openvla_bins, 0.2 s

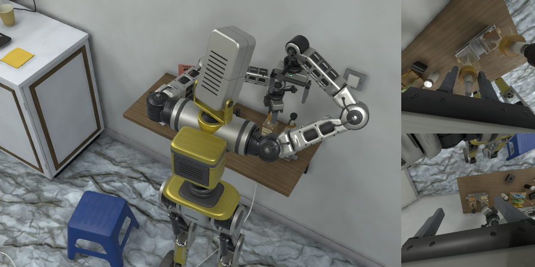R 311 -140 1705, -2 68 73, -90 -33 29, 110. L 313 -75 2093, -2 68 73, 14 72 -68, 44. Base. Camera 1660, 2 -68 -73

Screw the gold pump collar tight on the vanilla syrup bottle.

128 128 128 128 128 128 255 128 128 128 128 114 113 102 128 128 128
